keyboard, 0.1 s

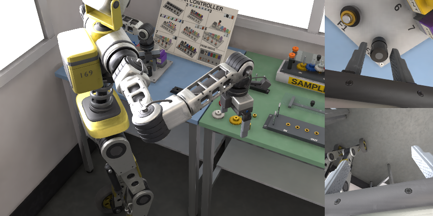R 184 880 918, 0 100 0, 38 0 -92, 110. L -113 1184 1616, 0 100 0, 99 0 14, 42. Base. Camera 1232, -3 67 75, 100 4 0

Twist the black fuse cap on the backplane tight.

L> q9
